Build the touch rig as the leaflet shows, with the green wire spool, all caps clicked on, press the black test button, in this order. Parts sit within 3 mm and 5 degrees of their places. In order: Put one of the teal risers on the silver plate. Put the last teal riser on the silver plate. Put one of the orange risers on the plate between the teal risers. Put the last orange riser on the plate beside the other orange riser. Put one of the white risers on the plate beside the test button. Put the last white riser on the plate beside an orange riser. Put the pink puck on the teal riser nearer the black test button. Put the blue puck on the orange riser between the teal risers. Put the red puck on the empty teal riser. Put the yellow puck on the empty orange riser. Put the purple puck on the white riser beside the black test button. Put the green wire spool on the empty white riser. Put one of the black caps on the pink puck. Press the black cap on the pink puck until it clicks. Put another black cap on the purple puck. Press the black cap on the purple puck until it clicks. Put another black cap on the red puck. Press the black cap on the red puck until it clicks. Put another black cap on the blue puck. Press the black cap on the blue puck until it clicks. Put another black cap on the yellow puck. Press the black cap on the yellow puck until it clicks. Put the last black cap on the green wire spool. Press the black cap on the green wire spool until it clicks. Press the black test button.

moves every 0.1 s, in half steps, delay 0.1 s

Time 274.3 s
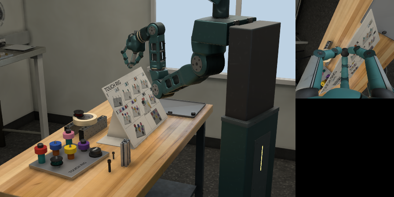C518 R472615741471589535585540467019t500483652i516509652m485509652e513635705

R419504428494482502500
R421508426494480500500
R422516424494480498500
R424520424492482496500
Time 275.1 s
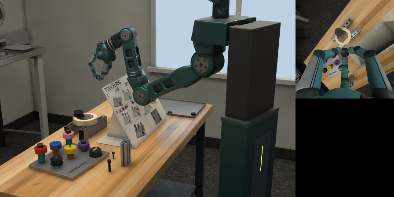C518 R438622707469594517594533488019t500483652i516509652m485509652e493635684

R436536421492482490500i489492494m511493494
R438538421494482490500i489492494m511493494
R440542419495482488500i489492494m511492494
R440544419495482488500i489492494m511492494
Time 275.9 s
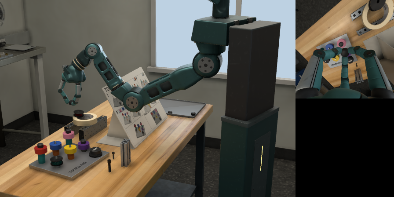C518 R412641672486599503598514512019t500483652i516509652m485509652e482635663

R450560423497484486500i490492494m510492494
R453566428499484488500i490492494m510492494
R459572436498486490500t500510495i490492494m510492494
R467574444498488492500i490492494m510492494
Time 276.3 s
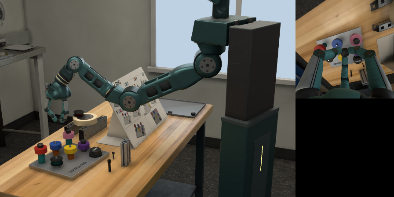C518 R402655655497600500597503523019t500483652i516509651m485509652e478631653

R478564463i490492494m510492494
R489550483500496500500i490492494m510492494
R496528498i490492494m510492494
R500510500i490492494m510492494
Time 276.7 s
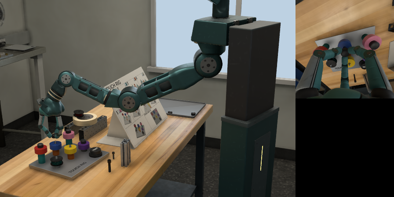C518 R398667648501600500596499528019t500483652i516509651m485509652e477630649

Ri490492494m510492494
Ri490492494m510492494
Ri490492494m510492494
Ri490492494m510492494
R500498502i490492494m510492494
R500498504i490492495m510492495
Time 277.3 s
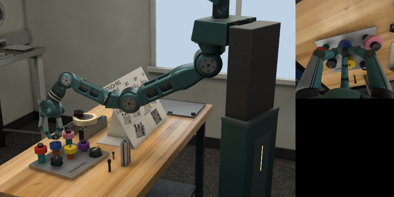C518 R398668648500600500596500528019t500483652i516509651m485509651e478631649

Ri490492495m510492495
Ri490492494m510492494
Ri490491494m510492494
Ri490491494m510492494
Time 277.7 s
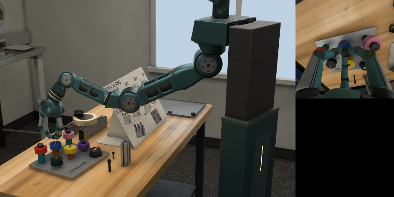C518 R398668649500600500596500528019t500483651i516509652m485509652e477631649

R500502498i490491494m510492494
R502508494i490491494m510492494
R502514494i490491494m510492494
R502516496i490491494m510492494
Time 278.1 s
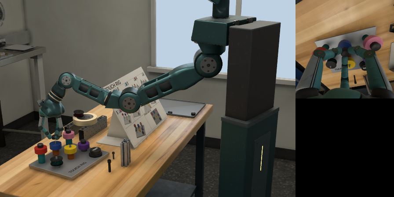C518 R398669648500600500596500528019t500483651i516509651m485509652e478631649

R500518498t500505498i495495498m505496498
R500516500t500501500i499500500m501500500
R500510500t500499500i501500500m499500500
Rt500498500i501501500m499501500
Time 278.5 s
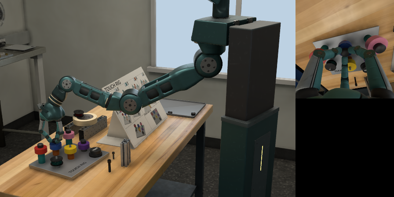C518 R398672648500600500596500528020t500482652i516509652m485509652e478632649

R500496500t500498499i502501499m498501499
R500488500
R500482500t500505501i501500501m503498501
R502482502t500509501i502501501m508495501
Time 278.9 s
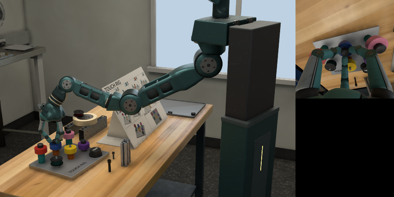C518 R398672648500600500596500528024t500480651i519511651m483510651e478632649

R502486502t500502499i495497498m504498498
R500490502t500501500i498499500m501499500
Rt500503500i494497500m503498500
Rt500503501i493496501m502499501
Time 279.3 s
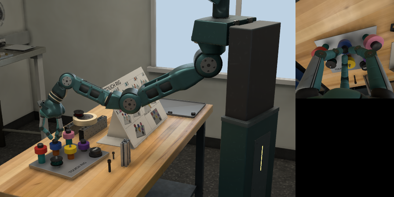C518 R398668648500600500596500528016t500485652i517510651m488507651e478631649

Rt500501500i499499500m501500500
R500504500t500505498i495497497m506496497
R500508500t500502500i498499500m502499500
R502514500t500501499i498499499m502499499
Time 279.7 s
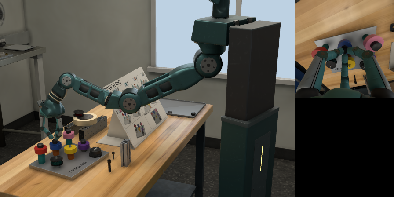C518 R398669648500600500596500528008t500489652i512507651m490506652e478631649

R502516500t500504498i494497497m505497497
R500522500t500509496i489493494m510494494
R500522500t500506498i492495497m507496497
Rt500503499i495497498m502499499
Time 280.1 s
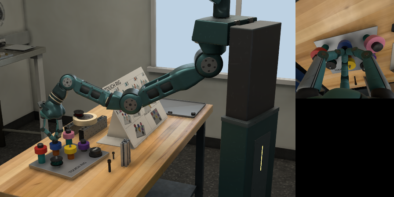C518 R398670648499600500596501528001t500491651i510506650m495503649e478632649

hold
Rm502499499
hold
R500508500t500501499i497498499m501500500
R502486502t500494500i503502500m494504501
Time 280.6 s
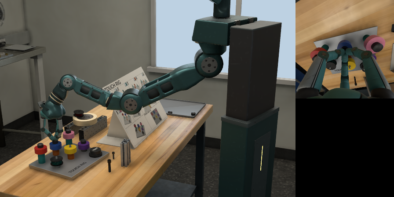C518 R398670648499600500596501528001t500491651i510506651m495503650e478632649

R509456516500502500500t500487501i510506501m487508502
R520428541500504504500t500485501i512507502m485509502
R533420564500504506500t500490501
R538424574502504508500
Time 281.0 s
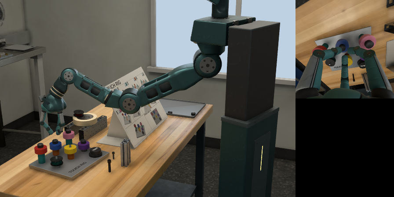C518 R400662652498600500596502527023t500479652i517510651m484509651e478632651

R542434580502506508500
R544440582502508508500
R546440582504508510500
R550440582504510510500
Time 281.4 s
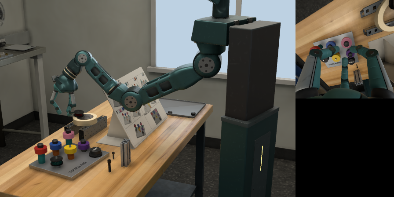C518 R409647669491600501597509522033t500475652i521512652m478513652e481633661

R554442583503512512500
R554446583505512512500
R556450583506514510500
R558450581505516512500
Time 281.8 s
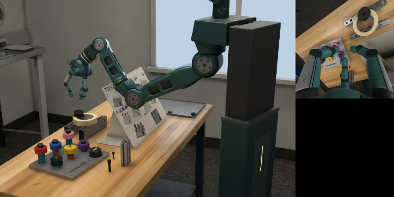C518 R420634687481598506597518515033t500475652i521512652m478513652e484633672

R562452579505518512500
R566456579507520512500
R568460579508520510500
R572466578508522510500
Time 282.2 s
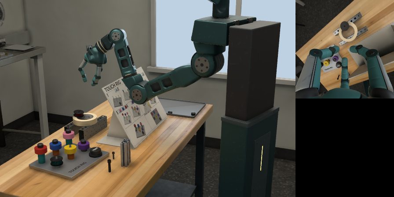C518 R433623705473595513596527503033t500475652i521512652m478513652e490633683

R572470578508522508500
R576474576508522508500
R578478576506522506500
R580484576506520504500
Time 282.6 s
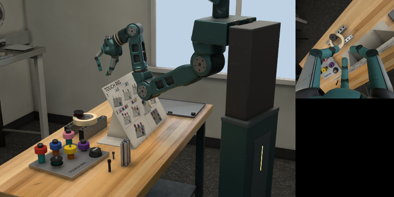C518 R449616722469592523593535489033t500475652i521512652m478513652e498633694

R580490576506520502500
R583496574506518500500
R583504572504518498500
R585510572504516496500
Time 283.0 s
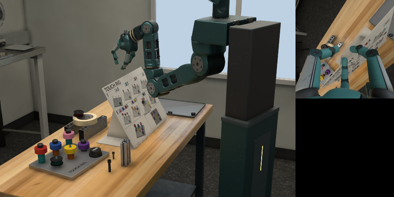C518 R467614739470590531590538477033t500475652i521512652m478513652e509633704

R585516570502512494500
R585522568500510492500
R583530566499506488500
R581540564497502486500
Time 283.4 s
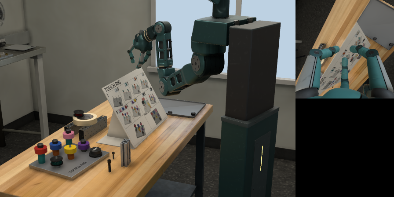C518 R486617754477591535588535469033t500475652i521512652m478513652e523634711

R579548560495498486500
R577556556491494486500
R574564550489490483500
R570574543485486483500
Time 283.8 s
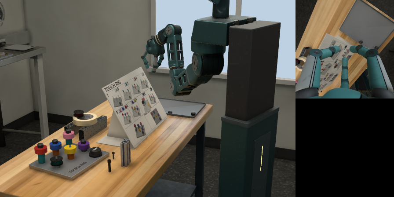C518 R503628767487594531592523469033t500475652i521512652m478513652e535636714

R564582537481480483500
R557586529479476485500
R549588520479474487500
R539588512479474489500
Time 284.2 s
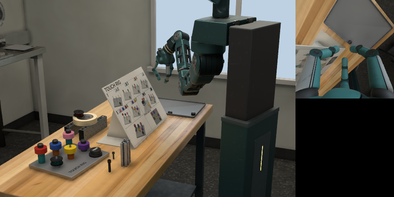C518 R518645775495599516598508480033t500475652i521512652m478513652e544636716

R528578505480476493500
R516560499486482495500
R508538498492490498500
hold
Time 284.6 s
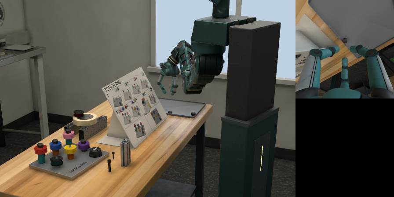C518 R524662776499600501600501497033t500475652i521512652m478513652e547635717

hold
hold
hold
hold
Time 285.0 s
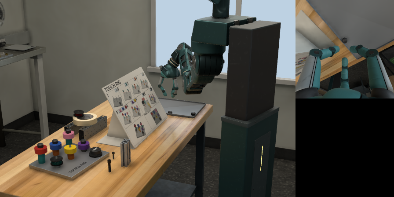C518 R525664776500600500600500498033t500475652i521512652m478513652e547635717

hold
R500500498
hold
R500500498500498500500
R500500500
hold
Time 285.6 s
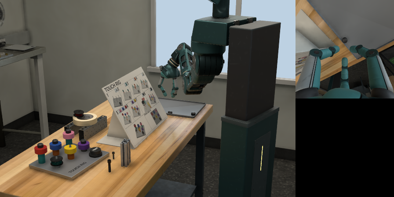C518 R525664776500600500600500499033t500475652i521512652m478513652e547635717

R500504500
R500522500
R500544500
R500562500
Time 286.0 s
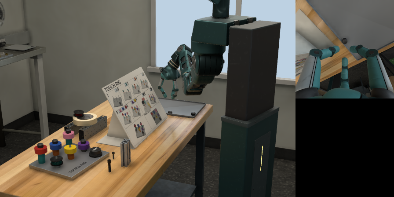C518 R525668776500600500600500499033t500475652i521512652m478513652e547636716

R500572500
R500566500
R500554500
R500538500
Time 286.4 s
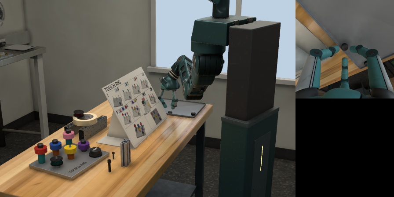C518 R525682776500600499600500499033t500475652i521512652m478513652e548641713

R500526500t500503500i498499500m502499500
R500514500t500505500i496498500m506496500
R500506500m504498500
R502502506t500505500i496498500m504498500
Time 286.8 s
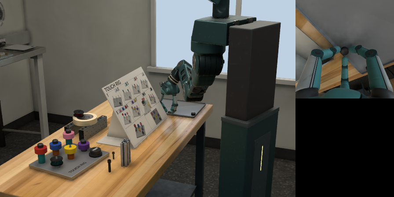C518 R525687776500600499600500499026t500479652i519511652m481511652e548642712

R505500512t500505500i496498500m504498500
R509500520t500502499i497498499m503498499
R511500527t500503498i495497497m506497497
R507500516t500500499i498499498m502499498
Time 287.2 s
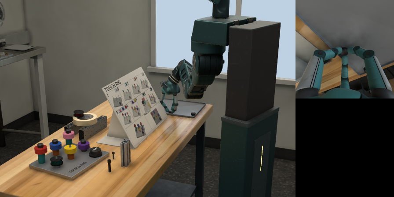C518 R526687779500600499600500499019t500482652i515509652m484509652e548640714

Rt500495500i504502500m496502500
R500504498t500492501i509505502m492505502
R500508500t500493501
R500508500
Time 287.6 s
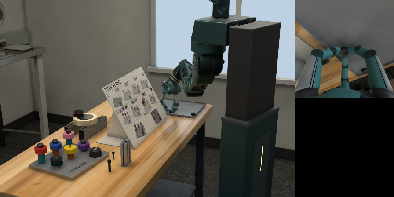C518 R527687781500600500600500499024t500478652i517510651m483510651e549637715

R500506500
hold
hold
Rt500503500i498499500m502499500
Rt500508500i493496500m507496500
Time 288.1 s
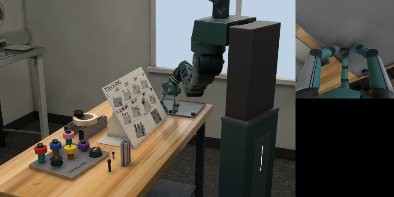C518 R527689781500600500600500499033t500475652i522512652m479512652e549638715

Rt500512500i490494500m510494500
Rt500508500i492496500m507496500
Rt500503498i496498497m505497497
Rt500506495i491495493m510494493
